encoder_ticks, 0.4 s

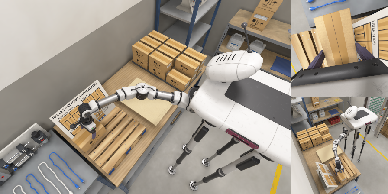R joints -23 101 -90 48 -78 83 -19, 704 552 1064, 1 25 -97, 100 0 1, 95. Torso joints 685. Base. Camera 157 653 2081, 34 -45 -83, -80 -61 0
1789,3192,1023,2593,1161,2992,1835,95,685,0,0,2048

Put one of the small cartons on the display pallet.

1791,3187,1021,2598,1159,2986,1837,110,685,0,0,2048
